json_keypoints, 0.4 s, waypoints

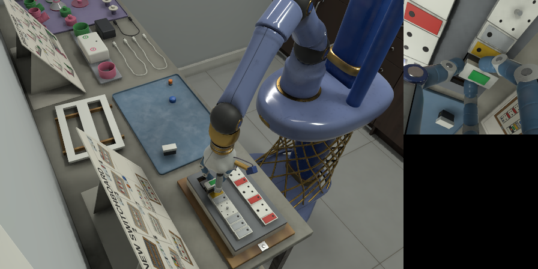R 531 207 88, 0 -1 -100, 100 0 0, 21, tips 0 -17 146, 17 9 146, -16 9 146. Base. Camera 891 677 927, -36 -57 -74, -87 49 5
{"arm": {"points": [530.0, 208.6, 207.7, 510.1, 207.4, 87.6, 551.0, 207.5, 87.8], "thumb": [0.0, -17.0, 145.9], "index": [17.1, 9.5, 145.7], "middle": [-16.3, 9.4, 145.9]}, "base": [0.0, 0.0, 0.000]}

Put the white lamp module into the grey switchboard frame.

{"arm": {"points": [530.1, 208.8, 201.5, 517.8, 207.7, 81.4, 543.7, 207.7, 81.6], "thumb": [0.0, -11.3, 143.3], "index": [7.1, 6.5, 142.7], "middle": [-6.6, 5.2, 141.2]}}
